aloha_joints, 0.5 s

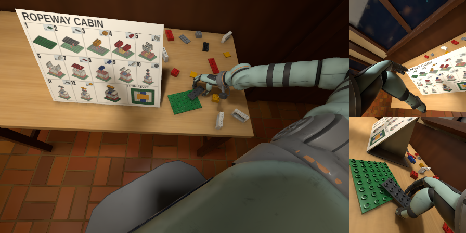R joints 13 89 -42 111 57 -11 36, 416 -377 715, 4 18 -98, 96 28 9, 41, tips 13 13 105, 17 66 106, 3 66 105. L joints 150 49 -94 100 131 -95 109, 468 3 1179, 0 0 -100, -100 0 0, 81, tips 13 10 103, 18 -89 104, 3 -90 105. Torso joints 180. Base. Head -30 55. Camera 158 -38 1274, 32 -29 -90, -49 -87 10
[2.612, 0.860, -1.643, 1.741, 2.283, -1.656, 1.898, 1.00, 0.013, 0.010, 0.103, 0.018, -0.089, 0.104, 0.003, -0.090, 0.105, 0.223, 1.561, -0.735, 1.936, 0.991, -0.190, 0.637, 0.51, 0.013, 0.013, 0.105, 0.017, 0.066, 0.106, 0.003, 0.066, 0.105, 0.180, 0.000, 0.000, 0.000, -0.524, 0.960]

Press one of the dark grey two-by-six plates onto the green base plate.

[2.612, 0.860, -1.643, 1.741, 2.284, -1.656, 1.897, 1.00, 0.013, 0.010, 0.103, 0.018, -0.089, 0.104, 0.003, -0.090, 0.105, 0.222, 1.559, -0.734, 1.936, 0.990, -0.192, 0.637, 0.18, 0.013, 0.021, 0.105, 0.017, 0.054, 0.106, 0.003, 0.056, 0.105, 0.180, 0.000, 0.000, 0.000, -0.522, 0.959]
